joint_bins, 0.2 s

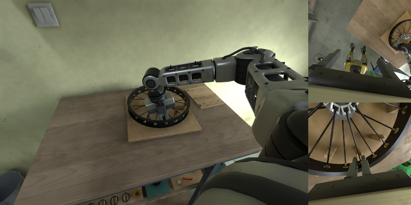R joints 82 62 -99 101 81 -89 71, 397 -351 75, -16 -18 -97, -49 -84 24, 12. L joints 135 12 -91 63 -52 115 -120, 400 48 510, 0 0 -100, 0 -100 0, 110. Torso joints 483. Base. Head -39 39. Camera 106 -54 507, 60 -49 -63, -63 -77 0

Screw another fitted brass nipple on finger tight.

128 95 116 106 121 90 149 29 128 128 128 129 128 128 129 255 128 128 128 128 128 128
